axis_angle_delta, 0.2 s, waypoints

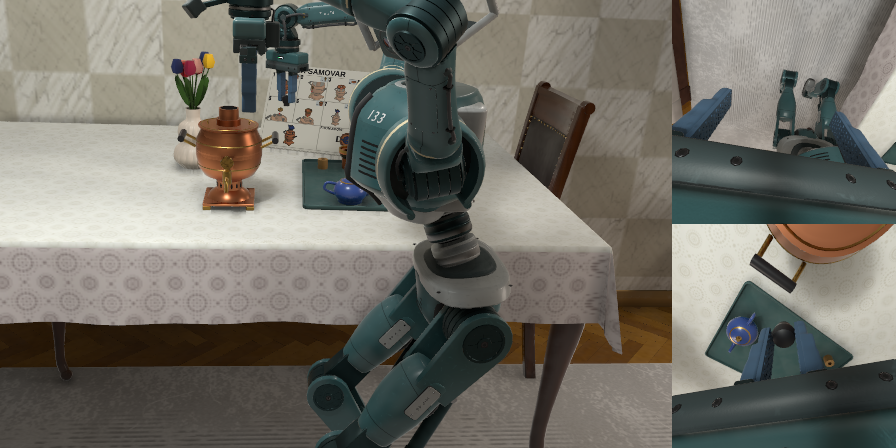R 265 -563 1065, -1 1 -100, 73 -68 -1, 24. L 352 224 1230, 0 0 -100, 0 -100 0, 110. Base. Camera 334 1353 1466, -11 -92 -37, -99 9 5

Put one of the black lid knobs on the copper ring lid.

right position: 4.2 1.7 0.0; rotation: -0.11 -0.16 -0.98 3.0; gripper: 2.0
left position: 0.0 0.0 0.0; rotation: -0.70 0.71 -0.01 0.1
base: 0.0 0.0 0.0
